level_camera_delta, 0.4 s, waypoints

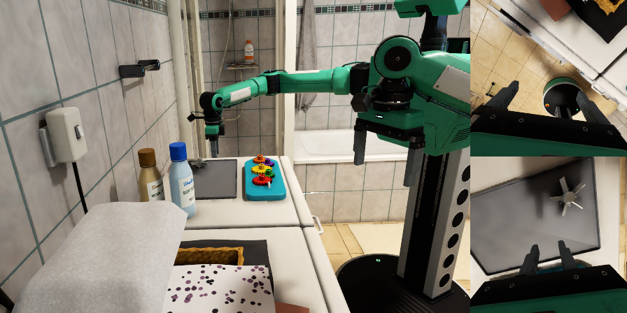R -99 443 1249, 1 100 0, 11 0 99, 37. L 275 256 592, 0 100 0, -43 0 90, 110. Camera 533, -2 35 94, 100 4 0

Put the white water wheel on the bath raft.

R430509566500499501500 L500500500500500500500
